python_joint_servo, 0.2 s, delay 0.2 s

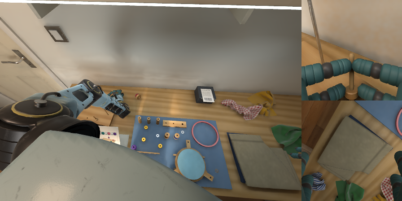R joints 85 94 -86 113 90 -88 -41, 378 -440 322, 0 0 -100, 50 87 1, 112, tips 19 -66 131, 19 66 131, -19 66 131, -19 -66 131. L joints 45 39 -123 58 1 -83 -111, 431 534 54, 49 85 -19, 87 -50 0, 0, tips 19 8 108, 19 -8 108, -19 -15 109, -19 15 109. Torso joints 844. Base. Head 29 57. Camera 114 33 750, 47 26 -84, 48 -88 0
right.servo_j([1.478, 1.646, -1.508, 1.974, 1.567, -1.534, -0.722])
right.gripper.move(0.112)
right.move_thumb(0.019, -0.066, 0.131)
right.move_index(0.019, 0.066, 0.131)
right.move_middle(-0.019, 0.066, 0.131)
right.move_ring(-0.019, -0.066, 0.131)
left.servo_j([0.790, 0.677, -2.145, 1.012, 0.020, -1.444, -1.941])
left.gripper.move(0.000)
left.move_thumb(0.019, 0.008, 0.108)
left.move_index(0.019, -0.008, 0.108)
left.move_middle(-0.019, -0.015, 0.109)
left.move_ring(-0.019, 0.015, 0.109)
torso.move(0.844)
base.move(0.000, 0.000, 0.000)
head.move(0.500, 1.000)

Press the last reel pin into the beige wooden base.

left.servo_j([0.766, 0.646, -2.139, 0.957, 0.025, -1.425, -1.934])
left.move_middle(-0.019, -0.014, 0.108)
left.move_ring(-0.019, 0.013, 0.108)
head.move(0.499, 0.998)
